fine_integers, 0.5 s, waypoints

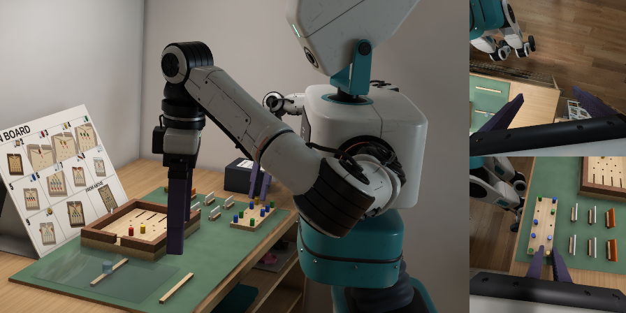R 211 -544 48, 13 36 -92, 94 -35 0, 20. L 359 361 289, 0 0 -100, 0 100 0, 128. Base. Camera 280 1494 733, 0 -96 -27, -100 -2 7
21109,-54354,4795,-23663,-16402,-4708,2037,35900,36108,28881,-22,31415,-9,12800,0,0,0

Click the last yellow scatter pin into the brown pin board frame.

21109,-54349,4043,-23633,-16485,-4763,37,35949,36120,28845,-25,31414,-9,12800,-64,-8,5
